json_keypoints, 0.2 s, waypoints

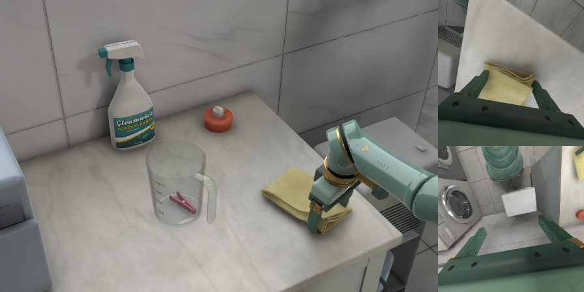R 377 6 1205, 0 0 -100, 0 100 0, 110. L 211 458 823, 14 -4 -99, -26 96 -7, 90. Camera -478 1116 1750, 67 -39 -63, -49 -87 1
{"right": {"points": [377.3, 6.3, 1325.4, 376.8, -58.8, 1205.4, 376.8, 71.2, 1205.3]}, "left": {"points": [194.4, 462.3, 942.2, 196.6, 511.1, 819.5, 225.0, 404.6, 827.4]}}

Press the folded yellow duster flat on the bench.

{"right": {"points": [377.2, 5.7, 1324.9, 377.0, -59.3, 1204.9, 377.1, 70.7, 1204.9]}, "left": {"points": [192.5, 468.6, 941.7, 192.8, 524.9, 818.5, 225.1, 403.9, 827.3]}}
